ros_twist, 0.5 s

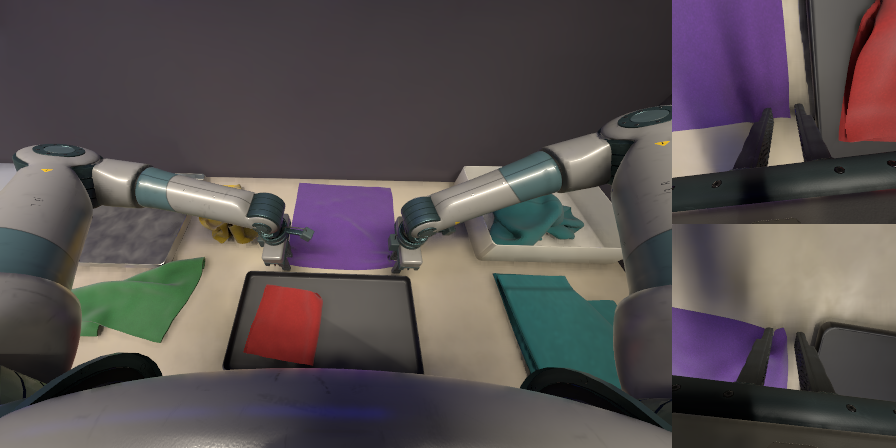R 443 -167 15, 6 0 -100, -100 0 -6, 31. L 443 160 14, 5 0 -100, -100 1 -5, 31. Base. Camera 127 2 680, 56 2 -83, 3 -100 0

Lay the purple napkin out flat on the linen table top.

right_twist: {linear: {x: 0.003, y: 0.000, z: 0.031}, angular: {x: 0.00, y: 0.03, z: 0.00}}
right_gripper: {position: 0.035}
left_twist: {linear: {x: 0.004, y: 0.000, z: 0.030}, angular: {x: 0.00, y: 0.01, z: 0.00}}
left_gripper: {position: 0.034}
cmd_vel: {linear: {x: 0.000, y: 0.000}, angular: {z: 0.000}}
